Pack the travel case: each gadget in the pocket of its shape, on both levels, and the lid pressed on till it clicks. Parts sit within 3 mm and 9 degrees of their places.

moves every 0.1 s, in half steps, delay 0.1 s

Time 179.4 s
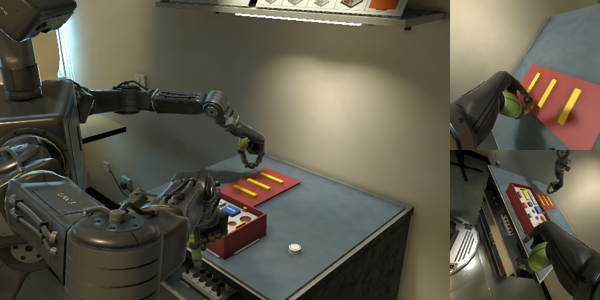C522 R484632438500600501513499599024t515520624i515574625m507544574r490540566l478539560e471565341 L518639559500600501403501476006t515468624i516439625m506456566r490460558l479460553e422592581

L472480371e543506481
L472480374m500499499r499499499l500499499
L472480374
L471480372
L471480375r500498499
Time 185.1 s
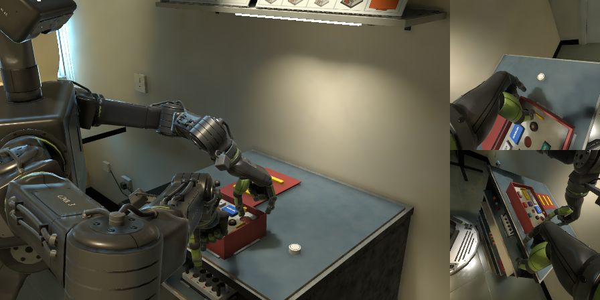C522 R484632437500600501513499599024t515520624i515574625m507544574r490540566l478539560e471566341 L519633478499600500401499488031t515485624i515421625m506456574r490460566l479461560e461597546

L596530466498520499500
L579552471498516499500
L548564482500510497500
L522558492
L506534499
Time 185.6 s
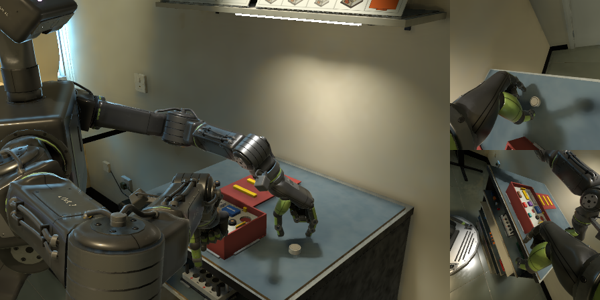C522 R484632437500600501513499599024t515520624i515574625m507544574r490540566l478539560e471566341 L539644471499600500400499502031t515485624i515421625m506456574r490460566l479461560e467598533

L499510502498500499500
hold
hold
L496508502t500494500i500505500
L495516503501502498500
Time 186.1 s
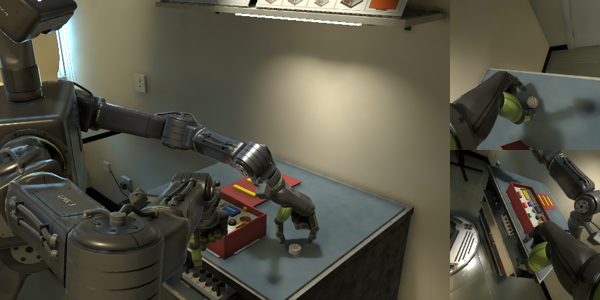C522 R484632437500600501513499599024t515520624i515574625m507544574r490540566l478539560e471566341 L540647471500600500400500502031t515485624i515422625m506456574r490460566l479461560e466601532

L498524503t500498500i500501500
L499524502t500494499i500506499m500500499r500500499l500500499
L497514500t500501500i500501500m499500500r500500501l501500500
Lt500496499i500505499m500500499r500500499l500500499
Lt500501500i500499500m500500501r500500501l501500500
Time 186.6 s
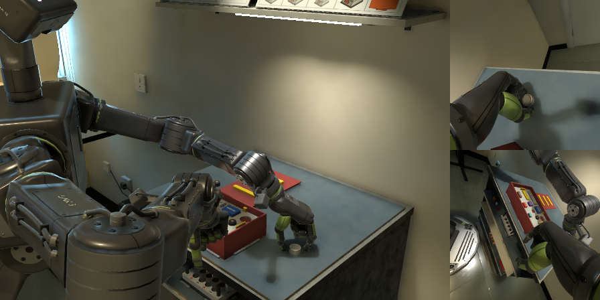C522 R484632437500600501513499599024t515520624i515574625m507544574r490540566l478539560e471566341 L539653471500600500400500503022t515479624i515428625m506457574r490460566l479461559e465604532

Ll500500501
Lt500497501i500503501l500500501
Li500504500
L498496503497500500500t500496500i500505500
Lt500495500i500505500
Lt500495500
L499498502t500495500i500505500
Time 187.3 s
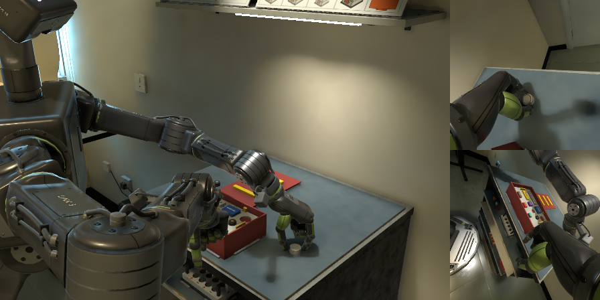C522 R484632437500600501513499599024t515520624i515574625m507544574r490540566l478539560e471566341 L539652471500600499400500503014t515473625i515433626m506457574r490460566l479461560e465604532

Lt500497499i500504499m500500499r500500499l500500499
Lt500492497i501509497m500500497r500500497l500500498
L498494503t501487496i502513496l501500497
L495474503m500500497r500500497e505482507
L488448509t501487497m500500497r500500497l501499497
L468426521m500500497r500500497
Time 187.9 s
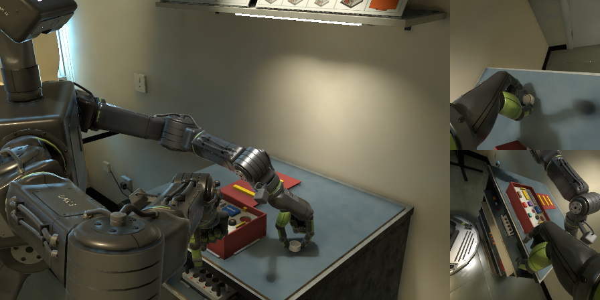C522 R484632437500600501513499599024t515520624i515574625m507544574r490540566l478539560e471566341 L539649471500600499400500503012t515472624i516435625m506456571r490460563l479461557e465602533

L447418535m500500497r500500497l500500498
L428430550m500500497r500500497l500500498
L412450560
L406480564502498501500m500500497r500499497l500499498e452494580
L409504561
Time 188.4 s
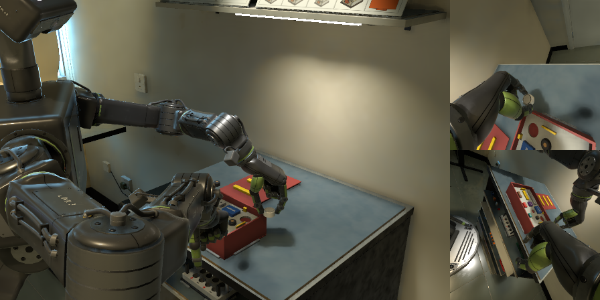C522 R484632437500600501513499599024t515520624i515574625m507544574r490540566l478539560e471565341 L522632483501600499400501503012t515472624i516435625m506456566r490460559l479460553e460597548

L438530540
L468544521m500499498r499499499l500499499
L487532507
L495510503
L497500500r500498499l500499499
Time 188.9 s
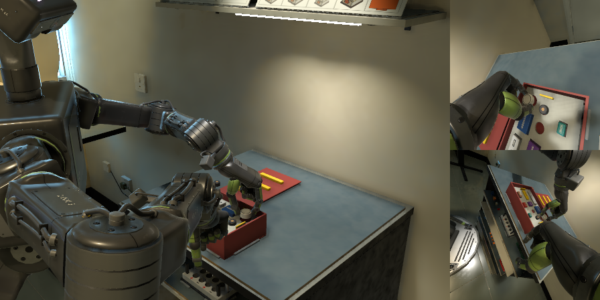C522 R484632437500600501513499599024t515520624i515574625m507544574r490540566l478539560e471566341 L511639490500600500400500502012t515472624i516435625m506455563r490458557l478459552e451600559

hold
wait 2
L498500499
L498502499500502500500
L498504499
L497506500
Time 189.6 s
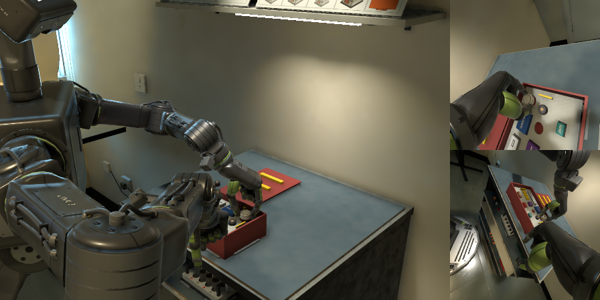C522 R484632437500600501513499599024t515520624i515574625m507544574r490540566l478539560e471566341 L511640490500600500400500503012t515472624i516435625m506455563r490457556l478458551e451601559

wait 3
Lt501493499i501506499
Lt500499500i500501500
Lt500502500i500498500
Lt500504500i500496500
hold
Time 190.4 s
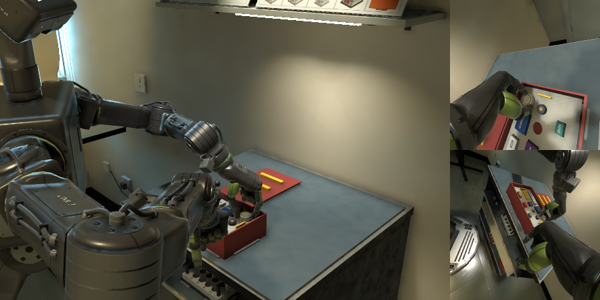C522 R484632437500600501513499599024t515520624i515574625m507544574r490540566l478539560e471566341 L511641490500600500400500503014t515474625i516433626m506455563r490457556l478458551e450601559

Lm500500501r500501501l500501501
Lm500501505r500502503l501502503
Lm500502507r500504505l501502506
Lm500501507r500502506l500501503
Lm500500506l500500502
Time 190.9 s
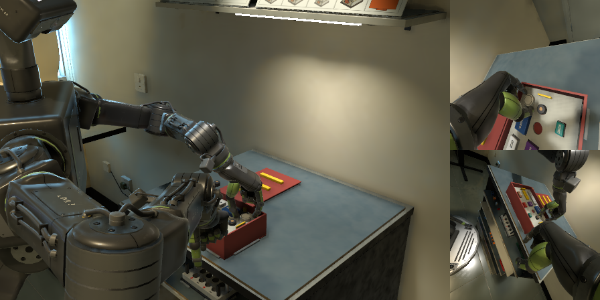C522 R484632437500600501513499599024t515520624i515574625m507544574r490540566l478539560e471566341 L511641490500600500400500503018t515476625i516430626m506457568r490459559l478460554e450601559

Lm500500502r500500502l500500502
Li499500500m500500502r500500502
Lm500499502r500500502
Lr500500502l500500502
Lr500500502
Ll501500501
L497494500l501501501
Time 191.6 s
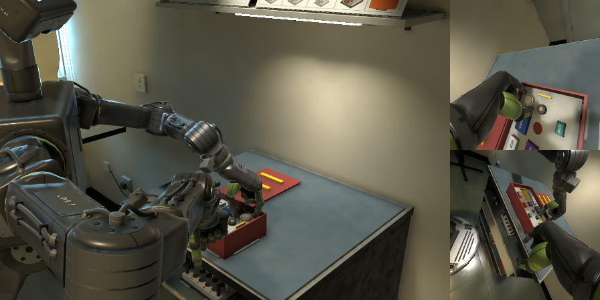C522 R484632437500600501513499599024t515520624i515574625m507544574r490540566l478539560e471566341 L511641490500600500400500503019t515477625i515430626m507456574r490460565l478460559e450601559

L497484500
L497472500
L499472502
hold
hold
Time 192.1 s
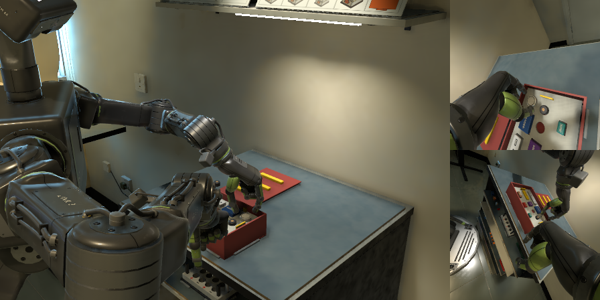C522 R484632437500600501513499599024t515520624i515574625m507544574r490540566l478539560e471566341 L511637490500600500400500503019t515477625i515430626m507456574r490460566l479461560e451599559

hold
L494480518t500505500i500496500
L487466539
L477472571
L470490599e426478571
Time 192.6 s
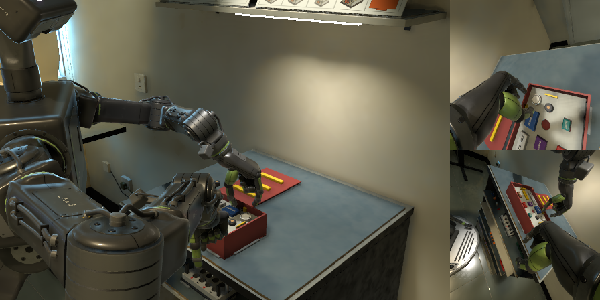C522 R484632437500600501513499599024t515520624i515574625m507544574r490540566l478539560e471566341 L510633494500600500400500503024t515480625i515427626m507456574r490460566l479461560e449597562

L466504614e409476573
L467512616
L466516614
L467518616
L466518614
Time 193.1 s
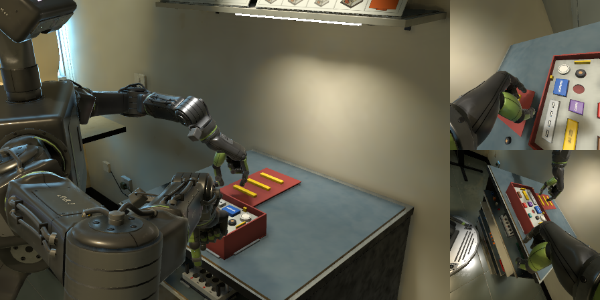C522 R484632438500600501513499599024t515520624i515574625m507544574r490540566l478539560e471566340 L502634523500600500400500503026t515481625i515426626m507456574r490460566l479461560e425592580

L468520612
L469526610
L472534603
L478542577
L486544547
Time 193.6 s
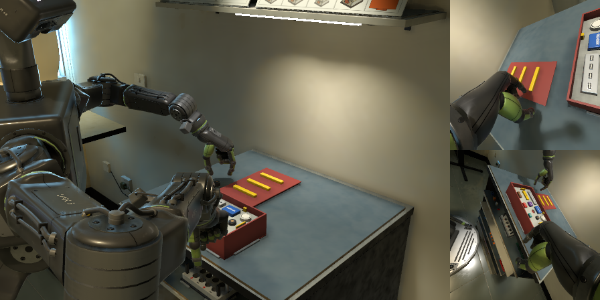C522 R484632438500600501513499599024t515520624i515574625m507544574r490540566l478539560e471566341 L494641553500600500400500503026t515481625i515426626m507456574r490460566l479461560e401586587

L492528519
L498508503
hold
hold
hold
hold
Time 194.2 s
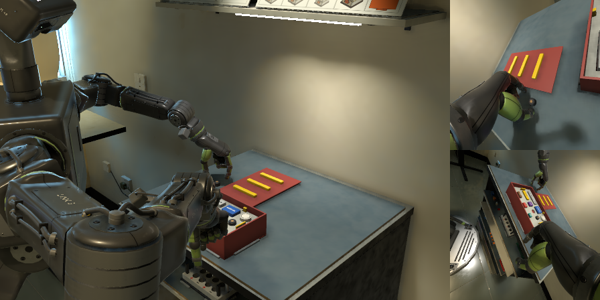C522 R484632438500600501513499599024t515520624i515574625m507544574r490540566l478539560e471566341 L492648559499600500400499503026t515481625i515426626m507456574r490460566l479461560e398585587

L500496497
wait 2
L500498497
hold
L498500499t500494500i500505500
L497506500t500494499i500506499m500500499r500500499l500500499
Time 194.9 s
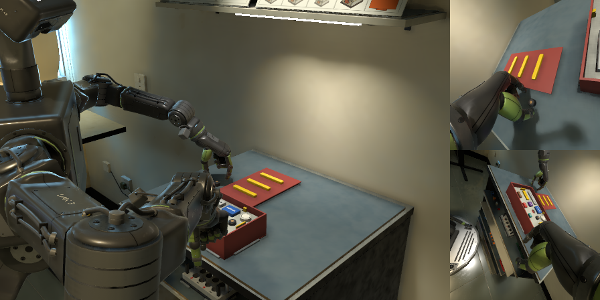C522 R484632438500600501513499599024t515520624i515574625m507544574r490540566l478539560e471566341 L492648559500600500400500503025t515481625i515426626m507456574r490460566l479461560e398585587

L497512500501500498500t500495500i500504500m500501500r500499500l501500500
L497518500t500496499i500505499l500500499
L496522499t500499500i500501500l500500501
L498514499
Lm500499500
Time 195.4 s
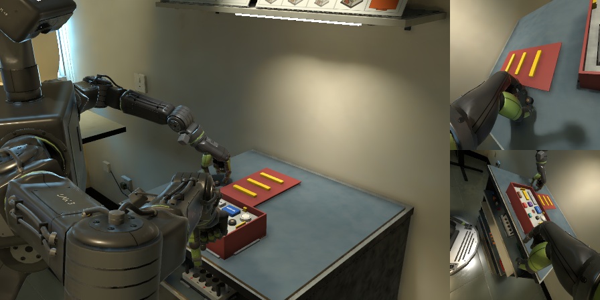C522 R484632438500600501513499599024t515520624i515574625m507544574r490540566l478539560e471566341 L492652559500600500400500503015t515474624i515432625m507457574r490459566l479461560e398587587

L498498499t500501500i500499500
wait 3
Lt500496500i500504500
L497496500500498500500
Li500504500
Lt500497500i500504500
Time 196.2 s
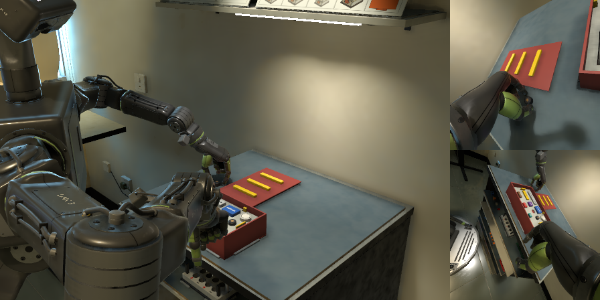C522 R484632438500600501513499599024t515520624i515574625m507544574r490540566l478539560e471566341 L492652559500600500400500502012t515472624i515434625m507456574r490459566l479461560e398587587

Lt500497500i500504500
Lt500497500i500505500
Lt500497500i500503500
L498494499t500497499i501504499l500500499
L499472494t500492498i501508497m500500497r500500497l500500497
